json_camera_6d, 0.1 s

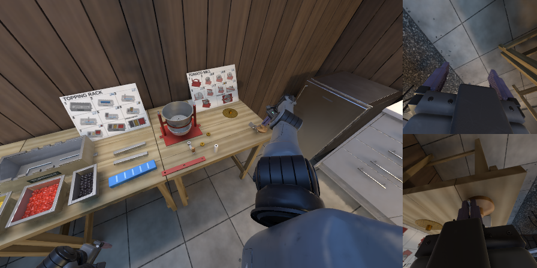R 459 -74 973, -33 63 70, 34 77 -54, 9. L -409 508 531, 0 67 74, 28 -71 64, 94. Base. Head -74 48. Camera 1500, 0 -67 -74
{"right": {"position": [0.459, -0.074, 0.973], "rotation": [0.879, -0.057, 0.472, 0.340, 0.771, -0.538], "gripper": 0.009}, "left": {"position": [-0.409, 0.508, 0.531], "rotation": [-0.961, -0.206, 0.186, 0.278, -0.714, 0.643], "gripper": 0.094}, "base": [0.000, 0.000, 0.000], "head": [-1.289, 0.837]}

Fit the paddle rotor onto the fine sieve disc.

{"right": {"position": [0.458, -0.073, 0.973], "rotation": [0.879, -0.056, 0.474, 0.339, 0.772, -0.538], "gripper": 0.000}, "left": {"position": [-0.409, 0.509, 0.531], "rotation": [-0.961, -0.207, 0.186, 0.278, -0.713, 0.643], "gripper": 0.094}, "base": [0.000, 0.000, 0.000], "head": [-1.287, 0.838]}
